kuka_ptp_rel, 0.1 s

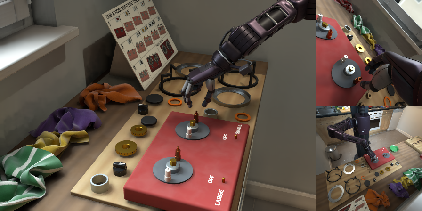R joints 102 36 -110 109 60 -45 55, 531 -27 122, 7 4 -100, 83 55 8, 25, tips 13 20 105, 20 59 106, 5 57 105, -8 33 54, -18 33 50. Torso joints 586. Base. Camera 201 756 586, 44 -76 -49, -87 -50 0

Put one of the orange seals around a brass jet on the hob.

GRIP(44.6)
SET_thumb({thumb_x -0.1, thumb_y -10.3, thumb_z -0.6})
SET_index({index_x -1.5, index_y 9.7, index_z -1.0})
SET_middle({middle_x 0.4, middle_y -7.4, middle_z -15.3})
